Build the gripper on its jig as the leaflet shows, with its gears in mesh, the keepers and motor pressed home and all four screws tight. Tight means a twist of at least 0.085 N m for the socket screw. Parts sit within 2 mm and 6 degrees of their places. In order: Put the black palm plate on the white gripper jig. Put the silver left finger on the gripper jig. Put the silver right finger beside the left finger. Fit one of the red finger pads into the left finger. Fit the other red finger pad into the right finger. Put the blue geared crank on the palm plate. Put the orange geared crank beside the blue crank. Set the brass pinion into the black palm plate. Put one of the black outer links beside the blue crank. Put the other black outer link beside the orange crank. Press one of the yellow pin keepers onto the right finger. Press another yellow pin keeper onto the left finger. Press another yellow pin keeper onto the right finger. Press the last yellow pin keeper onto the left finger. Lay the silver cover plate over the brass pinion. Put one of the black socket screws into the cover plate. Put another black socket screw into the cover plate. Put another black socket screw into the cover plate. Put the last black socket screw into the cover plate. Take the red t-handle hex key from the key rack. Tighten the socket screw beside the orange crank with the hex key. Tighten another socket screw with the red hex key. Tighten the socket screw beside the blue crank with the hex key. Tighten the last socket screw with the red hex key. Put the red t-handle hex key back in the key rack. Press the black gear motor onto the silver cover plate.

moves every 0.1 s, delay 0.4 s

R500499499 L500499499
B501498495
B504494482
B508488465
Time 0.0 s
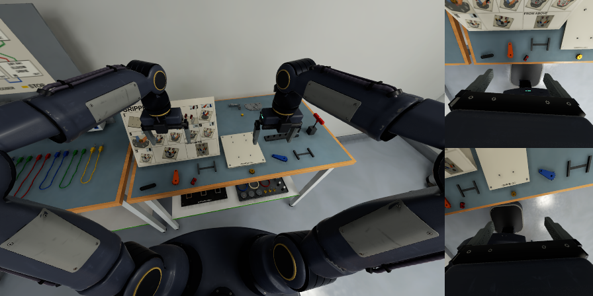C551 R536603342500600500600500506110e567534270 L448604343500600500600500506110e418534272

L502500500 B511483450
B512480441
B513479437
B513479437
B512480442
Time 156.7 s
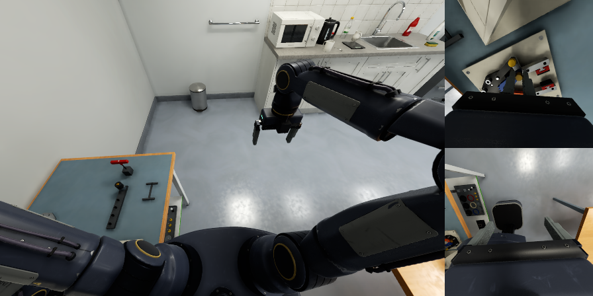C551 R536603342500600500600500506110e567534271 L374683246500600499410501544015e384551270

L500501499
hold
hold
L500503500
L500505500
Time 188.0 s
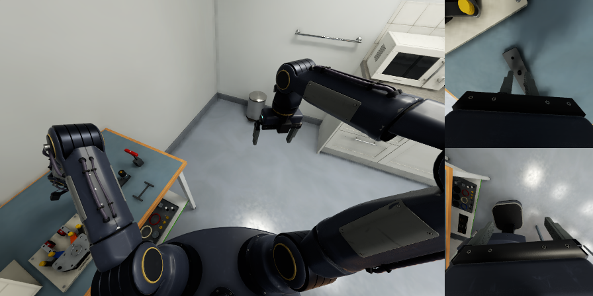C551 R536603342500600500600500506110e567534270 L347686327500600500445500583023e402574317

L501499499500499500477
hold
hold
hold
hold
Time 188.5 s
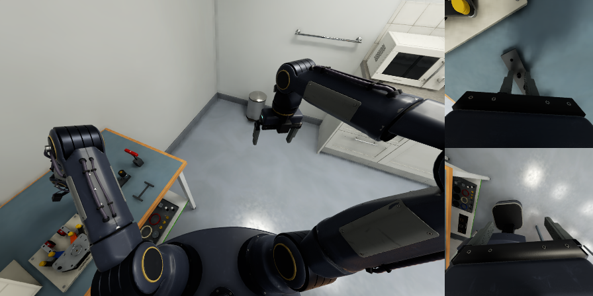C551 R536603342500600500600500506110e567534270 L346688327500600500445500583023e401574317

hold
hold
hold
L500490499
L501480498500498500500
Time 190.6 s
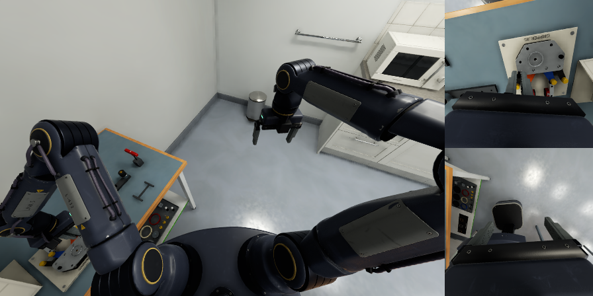C551 R536603342500600500600500506110e567534270 L348673280500600500451500413008e402567312

L502505476499472500500
L502510482499479500500
L502513490500488501500
L501512496500495501500
L501506498500499500500
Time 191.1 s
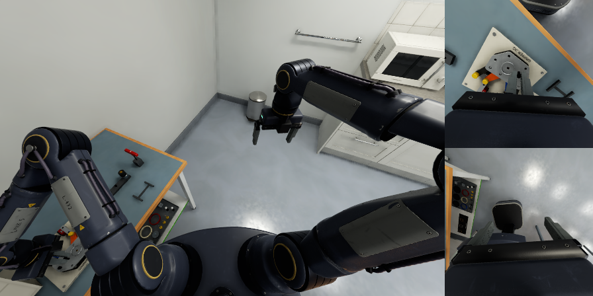C551 R536603342500600500600500506110e567534271 L349673263500600500522500402008e394573311

hold
hold
hold
hold
hold
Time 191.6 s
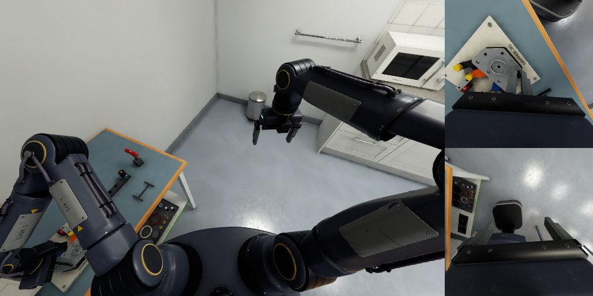C551 R536603342500600500600500506110e567534270 L350678261500600500533500406008e391576311

hold
L500502500
L499505500
L499505500
L500505500
L501506499
L501507499
L501504499
hold
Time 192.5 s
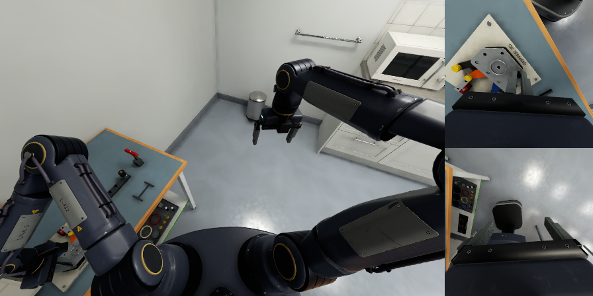C551 R536603342500600500600500506110e567534270 L349680261500600499533499406008e390577311

hold
L500501500501525500500e499497497
L500501500501549500500
L500501500500558500500
L500501500500559500500e497487489
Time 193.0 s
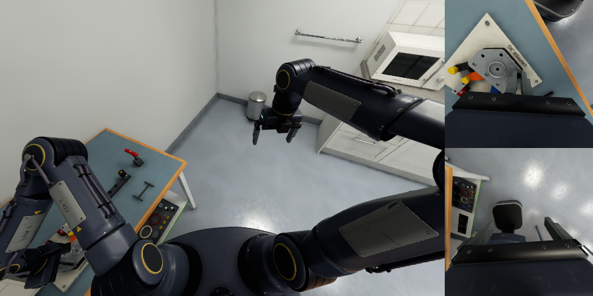C551 R536603342500600500600500506110e567534271 L349682261500600500533500406008e389578311

L500501500501560500500
L500501500501559500500e497487487
L500501501501558500500
L501501501501560500500
L501501501501559500500e497487484
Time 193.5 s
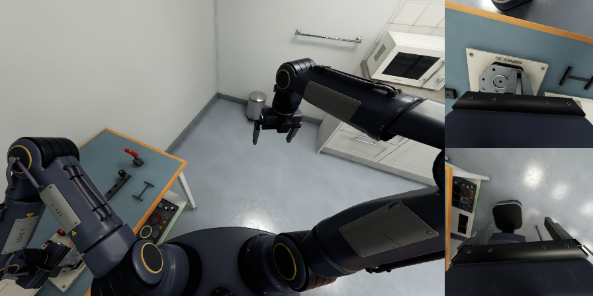C551 R536603342500600500600500506110e567534271 L349682261500600499446499416008e387572305

L501501501501559500500
L501501500500558500500
L501501500500560500500
L501501500500559499500
L501501500500558499500
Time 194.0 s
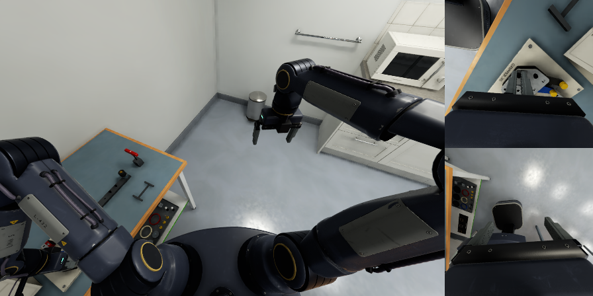C551 R536603342500600500600500506110e567534271 L349682261500600500400500499008e386566299

L501501500501560500500e497491481
L501501500501559500500
L502501500500559499500
L502500500500560499500
L502500500500559500500
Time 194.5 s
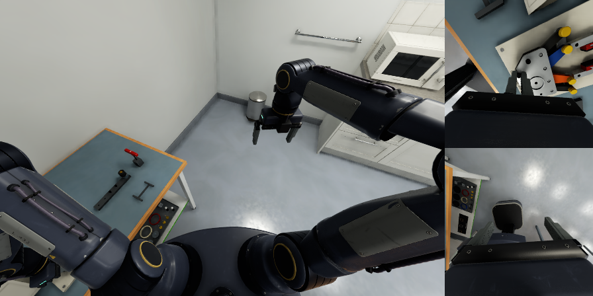C551 R536603342500600500600500506110e567534271 L349682261500600500463500593008e384558286

L502500500500559500500
L501500499500558500500
L501500499500559499500
L501500499500558500500
L501500499500558500500e498497485
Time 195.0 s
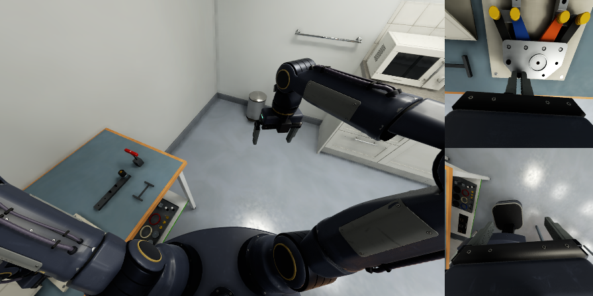C551 R536603342500600500600500506110e567534271 L349682261500600500565501576008e383554276

L501500499500557500500
L501500499500554500500
L500500499500534500500
L500500499500512500500
hold
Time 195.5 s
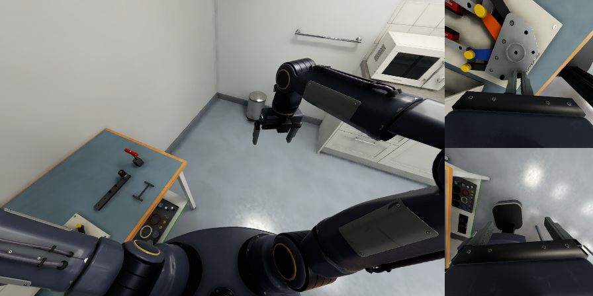C551 R536603342500600500600500506110e567534271 L349682261500600500597500476008e382552266

hold
L500500499500500500510
L500500499500500500508
hold
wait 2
L501499500
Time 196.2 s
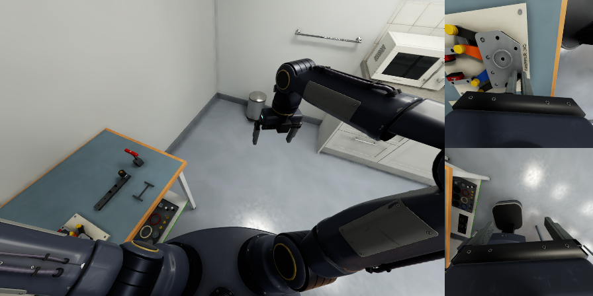C551 R536603342500600500600500506110e567534271 L349682261500600500579500439008e382552264

hold
hold
hold
L501489501500498500500
L501479505500493500507
